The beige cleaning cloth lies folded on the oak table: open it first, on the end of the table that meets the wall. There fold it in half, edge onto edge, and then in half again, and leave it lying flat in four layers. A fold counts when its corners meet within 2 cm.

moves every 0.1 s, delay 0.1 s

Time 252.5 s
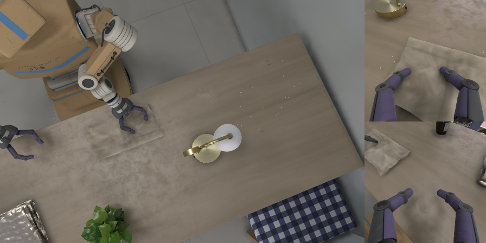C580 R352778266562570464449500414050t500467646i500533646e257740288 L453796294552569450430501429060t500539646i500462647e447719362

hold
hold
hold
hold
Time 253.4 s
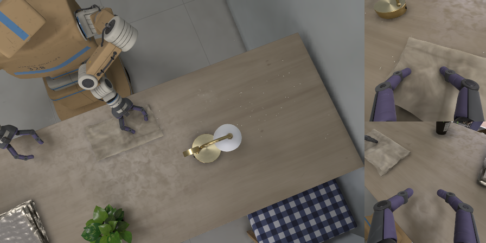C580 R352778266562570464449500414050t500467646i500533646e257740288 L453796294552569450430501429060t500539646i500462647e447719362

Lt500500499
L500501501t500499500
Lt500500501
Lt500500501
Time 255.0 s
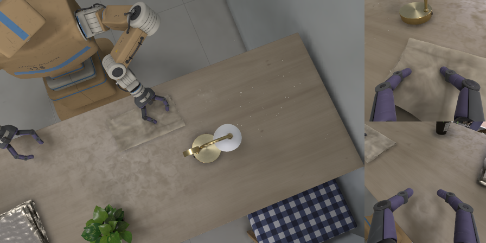C580 R352778267562570464449500414050t500467646i500533646e257740288 L479796307555567449432501427060t500539645i500463646e469727383

L529502515500499499500t500498501
L529501515500499499500i500497501
L529502515499499499500
L530502515499499499500t500499500
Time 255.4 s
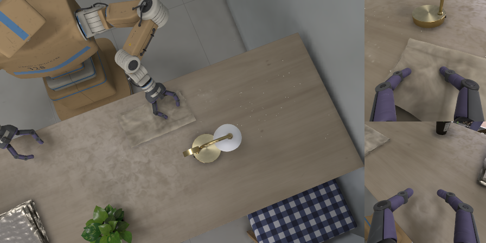C580 R352778267562570464450500414050t500467646i500533646e257740288 L491796312556565449432501426060t500538646i500462647e476734394

L529502515
L529501515500499499500
L529501516499498498500
L528501516
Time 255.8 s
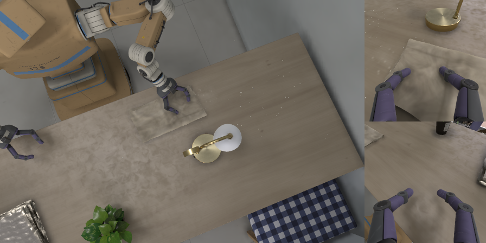C580 R352778267562570464450500414050t500467646i500533646e257741288 L503796318557564449433501426060t500538646i500461647e480742404

L528501515499498499500t500501500i500499500
L528501515499498499500
L528501515499498498500
L528501515
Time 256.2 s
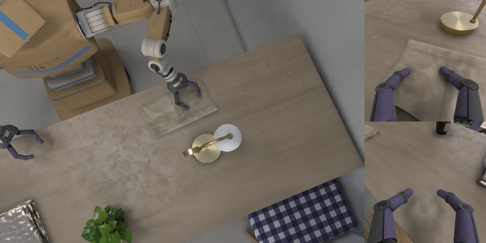C580 R352778267562570464449500414050t500467646i500533646e257740288 L514796323560562449435500424060t500539646i500462647e482751412

L529501516499498499500
L528501516499498499500t500499500
L527501515500498498500
L527501515500498498500
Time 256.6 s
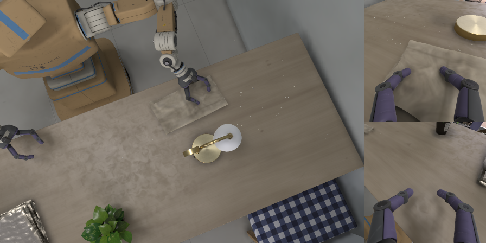C580 R352778267562570464449500414050t500467646i500533646e257740288 L526796329562560449436500423060t500539646i500462647e483759418

L525501514499498499500
L515501509
Li500499500
hold
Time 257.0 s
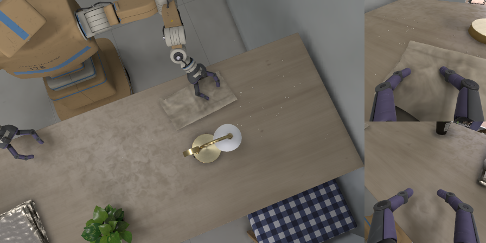C580 R352778267562570464449500414050t500467646i500533646e257740288 L534796333563559450438500422060t500539646i500462647e482762421

hold
hold
L500500502
hold
